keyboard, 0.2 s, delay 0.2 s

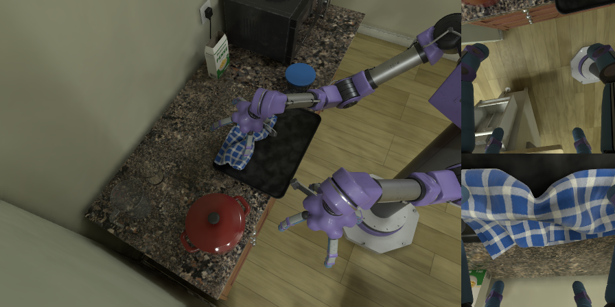R -34 1039 675, -36 90 25, -93 -31 -22, 195, tips 0 -132 166, 132 0 166, 0 110 179, -109 0 179. L 204 881 225, 0 100 0, -8 0 100, 195, tips 0 110 179, 110 0 179, 0 -110 179, -110 0 179. Camera 2029, -6 88 47, 100 6 0

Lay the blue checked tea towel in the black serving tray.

R> f5
